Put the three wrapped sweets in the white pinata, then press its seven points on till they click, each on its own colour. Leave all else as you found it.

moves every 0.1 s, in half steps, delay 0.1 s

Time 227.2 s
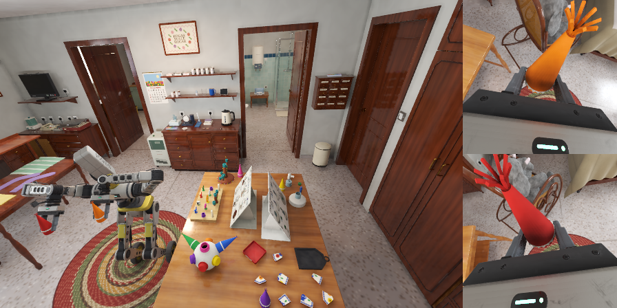C531 R241709417501571429400500499052e174687480 L303709436501571429400500499053e372681493

B516500509
B512500507
B508500505
B505500503
B502500502
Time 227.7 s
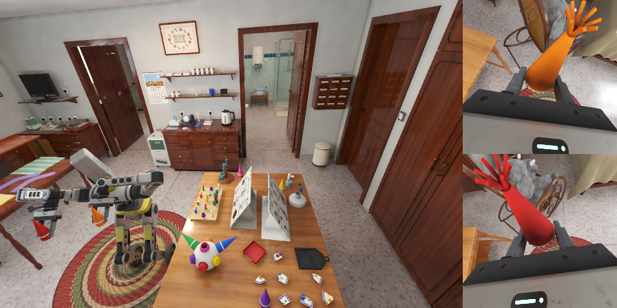C531 R244709411503571429400500496052e176687471 L306709431503571429400500496053e373681489

B502500505
B504500511
B508500519
B511501526
R503500499 L502500501 B513501532
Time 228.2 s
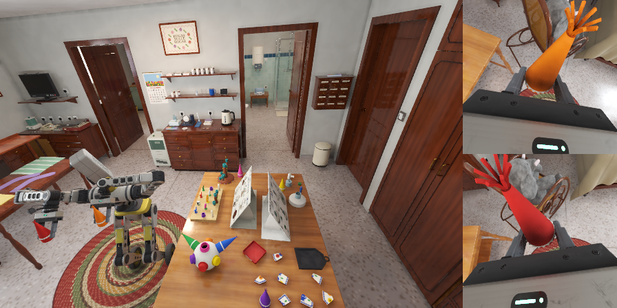C531 R251709407506570429400500491052e179687463 L311709430506571429400500491053e375681492

B515501537
B518500543
B520500549
L501500498 B522501555
R502500501 B524502559
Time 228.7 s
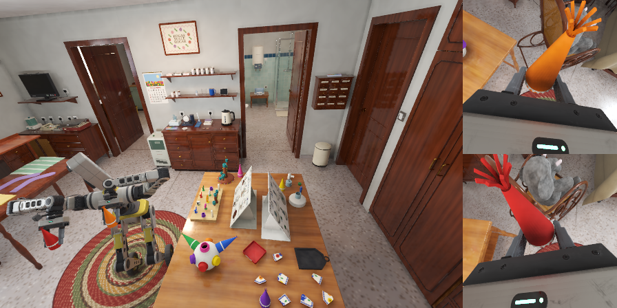C531 R273709395518571431403500475052e193687439 L329709428518571432403500474053e382681500

B526502564
B528502568
B530502572
L502500501 B531502576
B532502579
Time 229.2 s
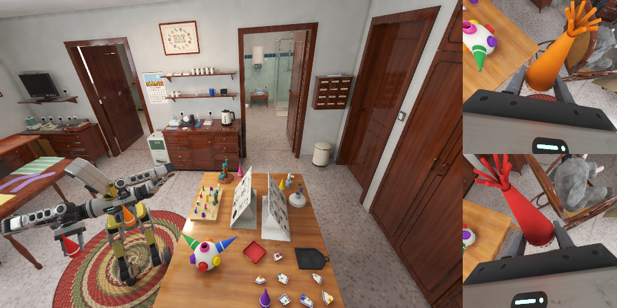C531 R306709386533571437412500453052e215687414 L353709431533571437412500453053e387681511

B533502581
R502500501 B534502583
B534503585
B534503586
B535503586
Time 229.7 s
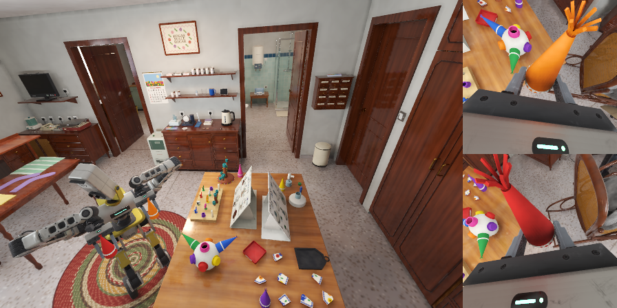C531 R357709386552571452432500426052e266687380 L386709444552571452433500426053e391681533

B535503586
B535503585
B534502584
L499500502 B533502582
B533502580
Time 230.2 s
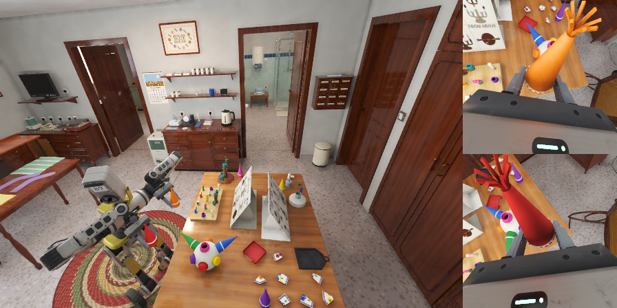C531 R401709402565571471459500409052e316687368 L410709466564571471459500409053e387682552

B532503578
B530502575
B529502572
B527502567
B526502563
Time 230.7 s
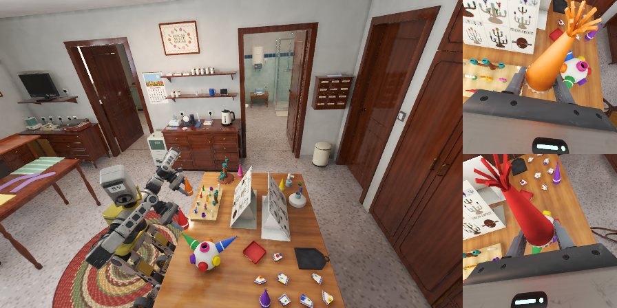C531 R434709426570571490485500401052e362687370 L425709491570571490486500401053e380682567

L500500500 B524501558
R498498499 B522501553
R499500497 B519501548
B517501542
B514500536
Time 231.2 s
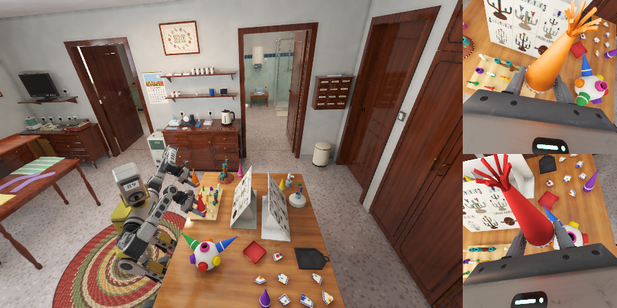C531 R452709448571571503505500400052e392687379 L431709510571571503505500400053e372681576

L501500498 B512500529
B509500523
B507500517
R499498497 B504500511
L499500497
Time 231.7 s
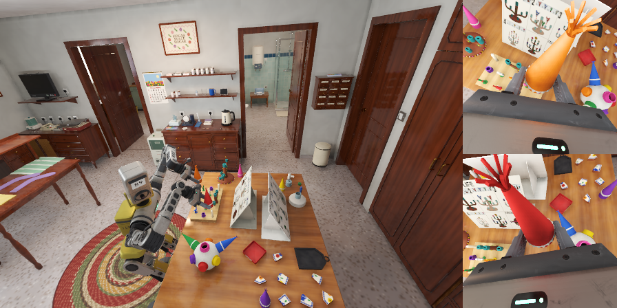C531 R458709458570571509512500401052e404687385 L433709518570571509513500401053e368681579

hold
hold
hold
R501498498
R506488483507504505500
R512476466514510509500
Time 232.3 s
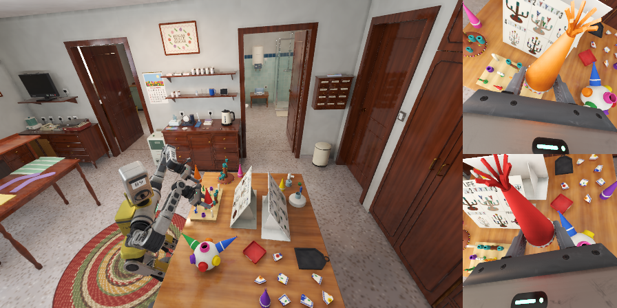C531 R458709457570571509512500401052e404688384 L433709517570571509513500401053e368681579

R515468450519516513500
R516468442522518516500
R516476436524520517500
R515488433526522517500
R512498434525522519500
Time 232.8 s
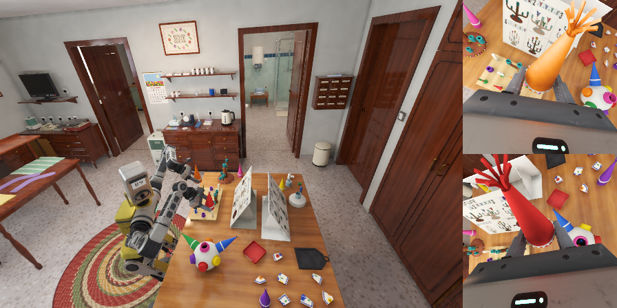C531 R462702443562577513495521402052e401692376 L433709517570571509513500401053e368681579

R509506437523522519500
R506514439524522517500
R502522439526524517500
R499528441526524517500e477530462
R497534442524522517500e473532461
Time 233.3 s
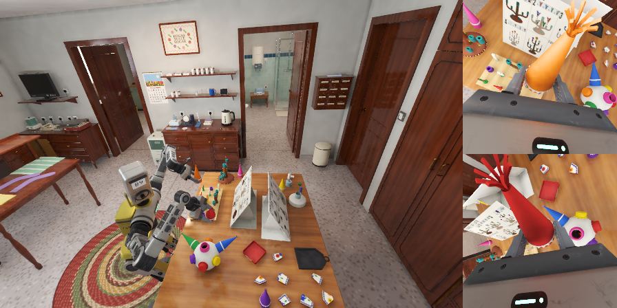C531 R464705426552583521470540413052e397700367 L433709517570571509513500401053e368681579

R493540442524522517500
R490548444526524517500
R489554447524524517500
R485558450524524517500
R482564449524524515500
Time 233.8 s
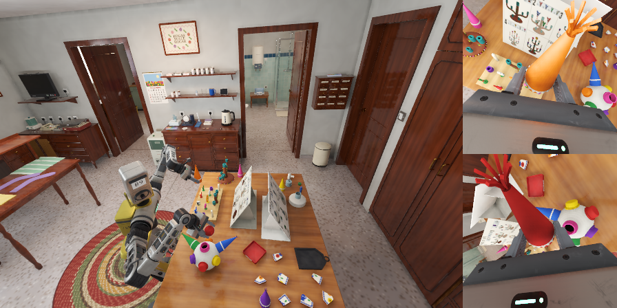C531 R462716413545584529449551431052e390709358 L433709517570571509513500401053e368681579

R479570450524524515500
R478574452524524517500
R477578456524524517500
R475584457524526515500
R472590459523526514500
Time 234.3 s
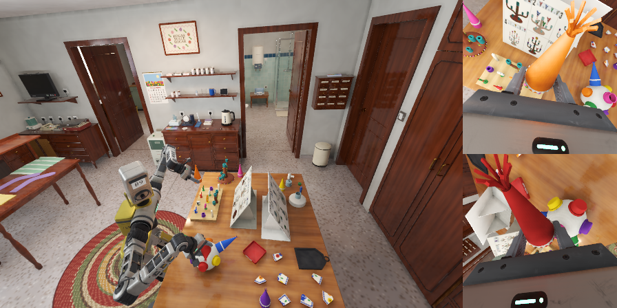C531 R456735400541583538428555457052e378724349 L433709517570571509513500401053e368681579

R470594460523524514500
R470596464521524512500
R473594474519522511500e437546497
R476588483516518510500
R483572494512514508500
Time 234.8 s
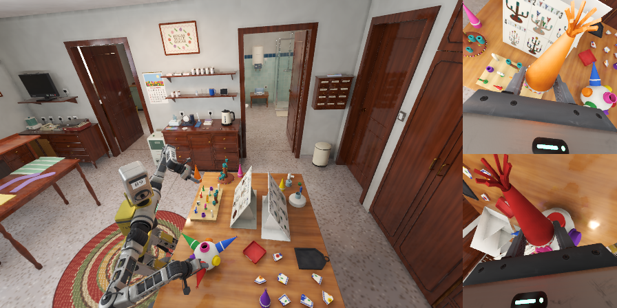C531 R448762390541578547415551489052e357739346 L433709517570571509513500401053e368681579

R489556502508510507500
R494532511505506504500
R498514512
R499504508
hold
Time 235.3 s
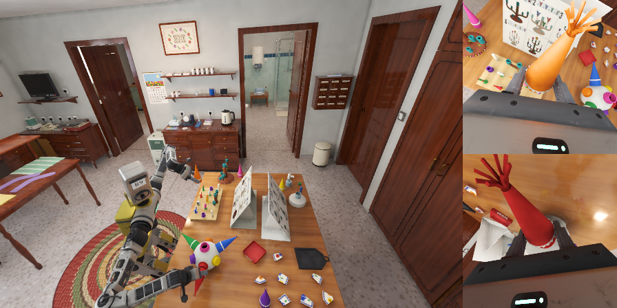C531 R446773391541577548412548497052e354740346 L433709517570571509513500401053e368681579

hold
hold
R501502504
R502504507501502498500
R500504511
R499504515
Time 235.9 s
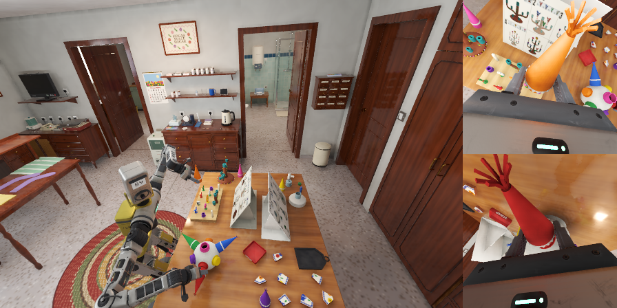C531 R446773392542577548413549498052e354740346 L433709517570571509513500401053e368681579

R500504517
R502504518
R502504520
R502506520
R502506518
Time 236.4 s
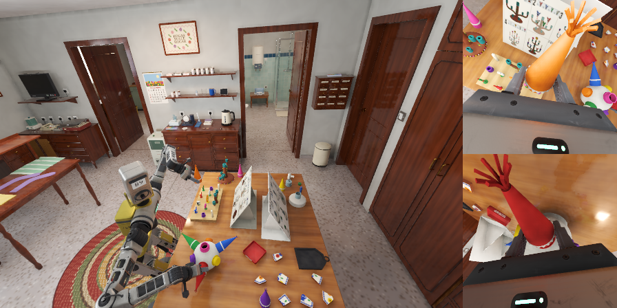C531 R446774397542577548413549498052e356738346 L433709517570571509513500401053e368681579

R501504515
R500502511
hold
R502502501
R499502496
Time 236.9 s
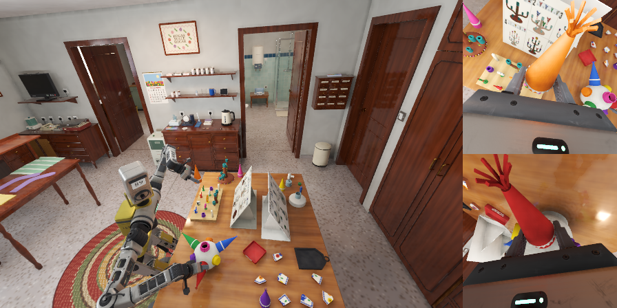C531 R447775399542577548413549498052e357738346 L433709517570571509513500401053e368681579

R501500492
R500500489
hold
hold
hold
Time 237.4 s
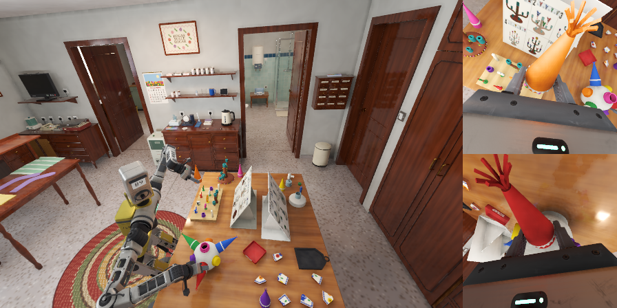C531 R446775398542577548413549498052e356738346 L433709518570571509513500401053e368681579

R501500498500500500515 L501518490495496507500
R501500498500500500522 L502538482489490513500
R501498498 L504554472485484518500
R499496497 L503562467481482519500
R494490492 L503568461478482522500
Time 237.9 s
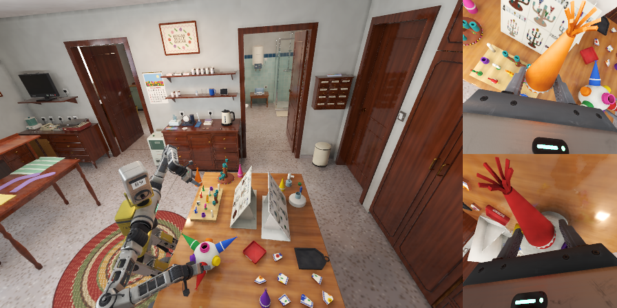C531 R447775398542577548413549498074e356738346 L433716514564577509520495402053e373681576

R491482484 L504568459478482522500
R488468475497500501500 L505566455476480521500e539508473
R488458466496498501500 L506564451476480521500e539510473
R497448467489494500500 L507562449474480521500e542516476
R509442467485488501505 L510560448473480518500e543522479
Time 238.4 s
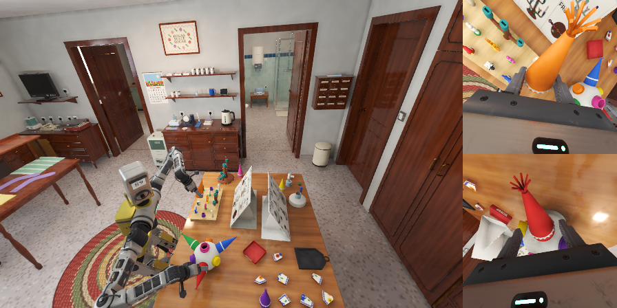C531 R444768393542578547413549497074e354740346 L434734502546589501540480410053e384683569

R522444474478484501500 L512558447473480518500e541524480
R533452478472482501500 L513556445473480516500
R543462479470482500500 L513554443471480515500
R548470478469482498500 L516550442470482513500
R548478477469480498500 L520548441470482513500
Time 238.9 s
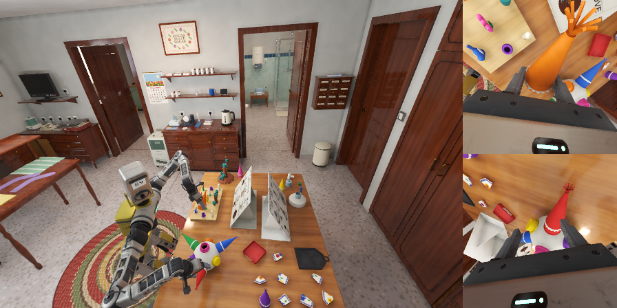C531 R451755385535587535414545475079e366732347 L437750488532594485560468427053e395690563

R550482477469480498500 L521546440468480512500
R555488477470480496503 L525544439469480510500
R557494477468480493500 L527540440470480508500
R557498475469480491500e540472518 L530538438470480508500
R559502476472482490496 L532536439468480506500
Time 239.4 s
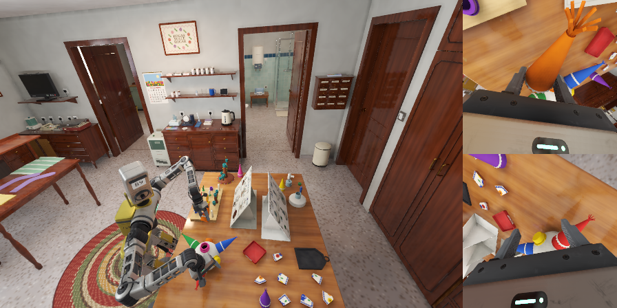C531 R465750379533593516423536447082e381724351 L443762472527590465575458450053e404700558

R563504477472482490500 L532534439468482506500
R564510480470480489500 L529530440471482505500e522530472
R566514481470480488500 L525526447478486503500e517520468
R568518481473480486500 L516518455485490501500
R572524483474480484500 L509512467492494499500
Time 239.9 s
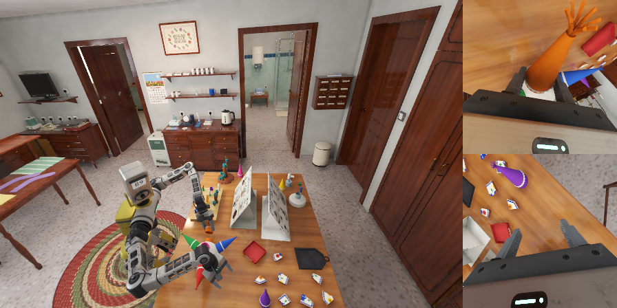C531 R481752373540592497438525426078e392719356 L451771456529580447584453475053e411709550

R573530485474480484500 L503506478496498499500
R572534487474482483500 L501502490
R574538490474482483500
R575546492475480481500
R574554494477480481500
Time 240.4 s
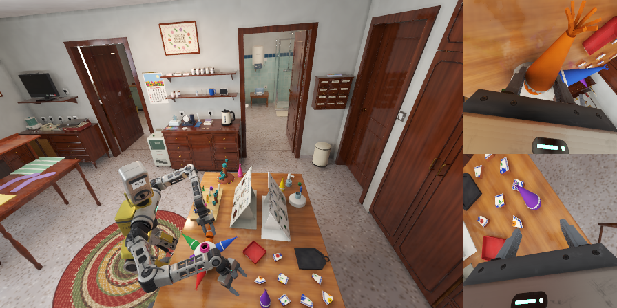C531 R501760369554583484455512411078e401720362 L452773450531577445585451479053e412710546

R570562495479484482500
R563564496483486483500
R549560498489488488500e529520527
R535550497493494491500e524518523
R522534497496498494500
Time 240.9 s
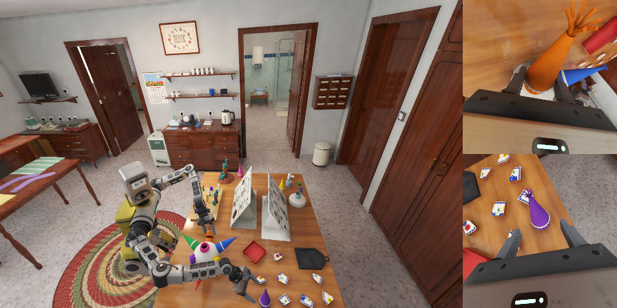C531 R519777368568571480471500404078e412727371 L452773451530578445585451479053e412710546

R511522498
R505510498
hold
hold
hold
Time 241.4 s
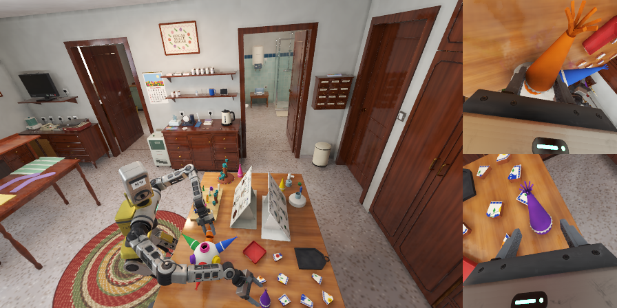C531 R521781367569569479471500404078e413729372 L452773451530577445585451479053e412710546

R507510498 L498502495
R517522495 L498504489
R523534493 L500506483
R528538493 L498506480
R528536493 L497504478500498500500
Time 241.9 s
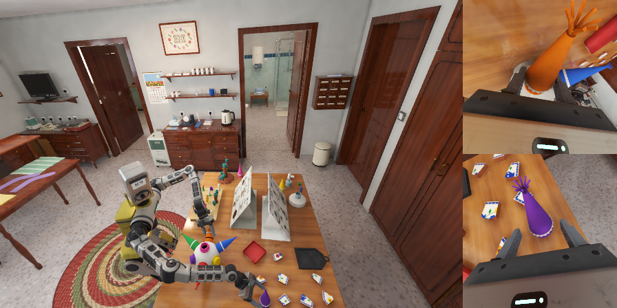C531 R525786366569570479471500404078e416732375 L452774448530578445585451479053e413710544

R524530491 L497504478
R517522493 L498504480
R510516495500500500464 L498506480
L499504485
L499502491
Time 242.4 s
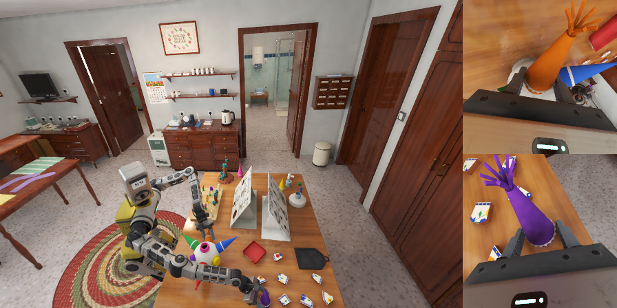C531 R530793365569570479471500404052e422740386 L451775442531578445585452479053e414711538

L501502498
L501502504
L501500509
R500500500 L500500511
L501500509
hold
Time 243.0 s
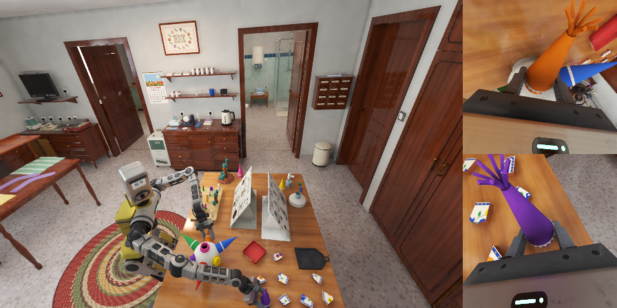C531 R530793364569570479471500404052e422740386 L451775443531577445585451479053e414711539

hold
R500480500500498500500 L501500503500500500515
R498458499499496502500 L501500503500500500521
R491438495497492503500
R485426495492488506500 L499496502
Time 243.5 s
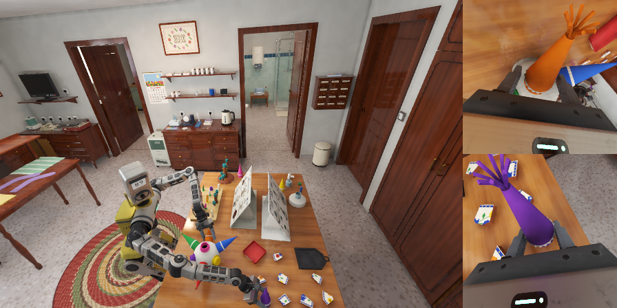C531 R530787364569570480473499404052e420735383 L452775444531577445585452479074e413711540

R477414488489482509500 L497490509
R472408488486476510500 L494480517
R467412486485470512500 L489470530503500499500
R464418488483468513500 L487464542506500500500
R463428489483468511500 L488458553513500500500
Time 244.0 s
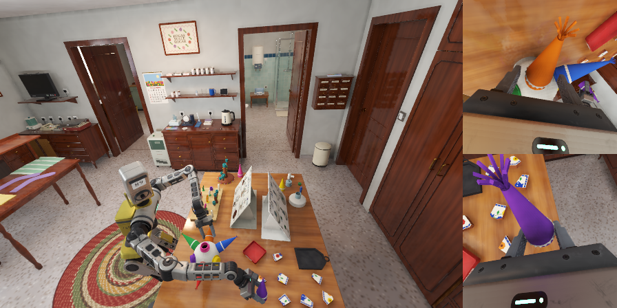C531 R522764361566574486494486401052e413724373 L450770449531578446585451479074e411707546

R463436491483468511500 L490458560520502498500
R461444491486468510500 L493460563527502497500
R458450494486468510500 L496464566532502499500
R457456496487468508500 L498464567535500497500
R458458498487466508500 L500462568537500498500
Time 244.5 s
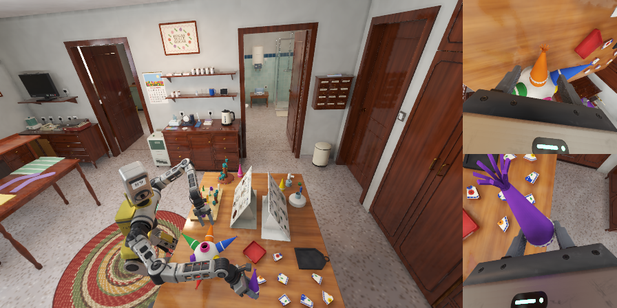C531 R512748359562578494525472407052e406718366 L448759465532588464584456467074e405697552

R456462499487466508500 L499460570537502496500
R455466501487466506500 L501458570537502496500e473456499
R454468505488466504500 L500454572537500496500
R455472508488464504500 L501450570537500496500
R455478508490464505500 L499448570537500498500
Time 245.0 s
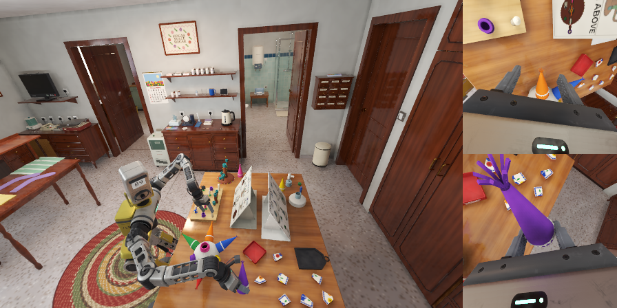C531 R501739359559581502552465422052e400717362 L448749482535593491582465455074e399688552

R454480510490464503500 L501446570537500496500
R452482511491464501500 L501442570537502496500
R451484513489466500500 L501438570535502495500
R452488515490466499500 L501436570535500495500
R452490517492464499500 L502434568537500496500
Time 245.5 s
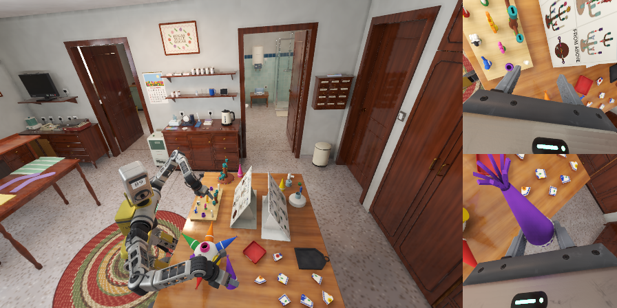C531 R487734363555583514576458450052e390718355 L448732503539589524580480443074e390678552

R452494517492464499500 L500432566537500496500
R451496519492464497500 L499430563535500495500
R450500521493464495500 L499436557531500496500
R452502522493464495500 L501446545527500497500e475480493
R454504524493464495500 L501460532520500496500
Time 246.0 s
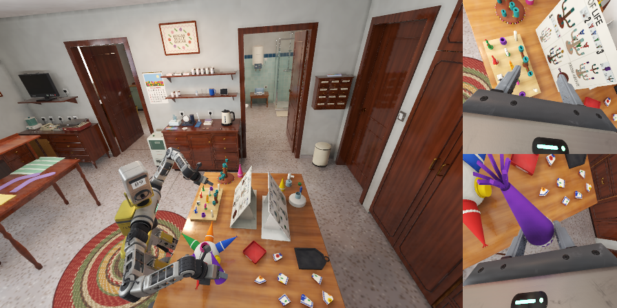C531 R475732367551583524586453478052e383721352 L448716518542577548579495439074e384674551

R451506525494464494500 L500474519513502498500
R451508525494464492500 L500488511
R453510526494464492500
R452514528494464492500
R452516530495464490500
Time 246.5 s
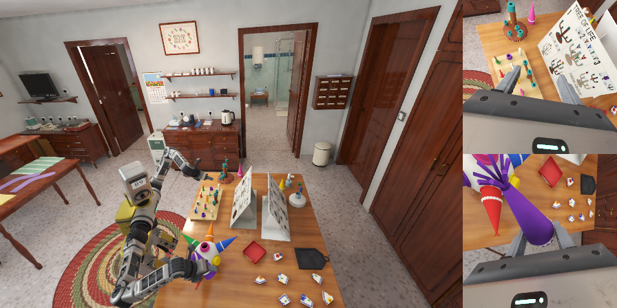C531 R461735375546581536583446513052e373728348 L448709523543571556579500438074e381671551

R452516530496466488500
R453518530496466488500
R453520530494466487500
R453522530494466487500e467528497 Le498500499
R453526532496466486500
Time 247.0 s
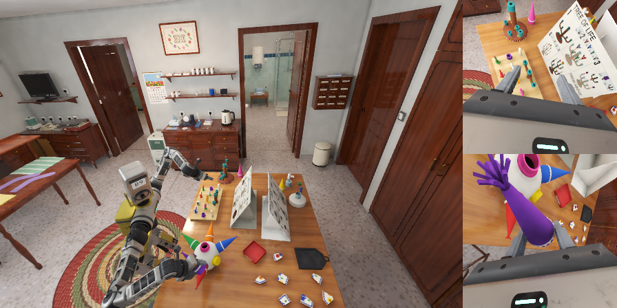C531 R448740383543578546568439541052e362734346 L448709523543571556579500439074e381671551

R455526533496466486500
R455530533496466486500
R454532535497466484500
R454534535498468482500
R457534534498468482500
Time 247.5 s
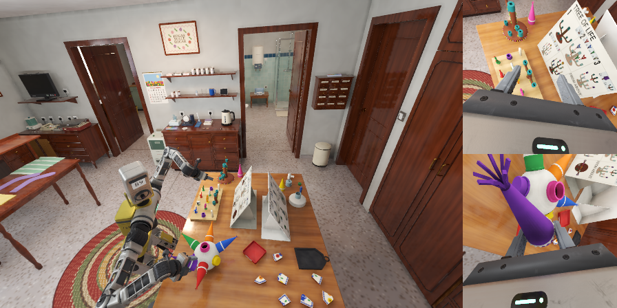C531 R437747391538574555545433559052e354740346 L448709523543571556579500438074e381671551

R457540534496468482500
R456546535496468482500e458536511
R456552535498470480500
R458554534498470480500
R463556534498472482500
